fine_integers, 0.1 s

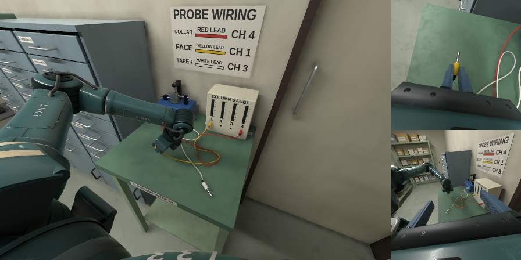R 438 -159 1172, 12 98 -12, 98 -10 14, 110. L 400 381 889, -1 59 -81, 100 2 0, 13. Base. Head 30 38. Camera 104 44 1313, 68 40 -62, 51 -86 0
43848,-15882,117239,-13232,-13570,-13307,11000,39954,38146,88930,-18368,-18822,-5973,1253,0,0,0,5305,6645

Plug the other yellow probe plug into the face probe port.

43846,-15879,117272,-13233,-13571,-13308,11000,40887,39063,89530,-18912,-18390,-6149,44,0,-3,-1,5304,6642
